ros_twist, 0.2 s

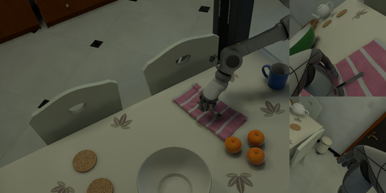R 553 104 401, 0 0 -100, 100 0 0, 104, tips 9 -10 133, 25 112 135, 7 113 135, -11 113 131. L 474 608 22, 1 0 -100, -96 -29 -1, 14, tips 16 -30 122, 18 -72 124, 7 -47 80, -11 -44 71. Camera 956 1273 1057, -20 -63 -75, -89 45 -13

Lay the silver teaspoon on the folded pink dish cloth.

right_twist: {linear: {x: 0.000, y: 0.000, z: 0.000}, angular: {x: 0.00, y: 0.00, z: 0.00}}
right_gripper: {position: 0.104}
right_thumb: {thumb_x: 0.000, thumb_y: 0.000, thumb_z: 0.000}
right_index: {index_x: 0.000, index_y: 0.000, index_z: 0.000}
right_middle: {middle_x: 0.000, middle_y: 0.000, middle_z: 0.000}
right_ring: {ring_x: 0.000, ring_y: 0.000, ring_z: 0.000}
left_twist: {linear: {x: -0.027, y: -0.002, z: 0.176}, angular: {x: 0.00, y: 0.00, z: 0.00}}
left_gripper: {position: 0.014}
left_thumb: {thumb_x: 0.000, thumb_y: 0.000, thumb_z: 0.000}
left_index: {index_x: 0.000, index_y: 0.000, index_z: 0.000}
left_middle: {middle_x: 0.000, middle_y: 0.000, middle_z: 0.000}
left_ring: {ring_x: 0.000, ring_y: 0.000, ring_z: 0.000}
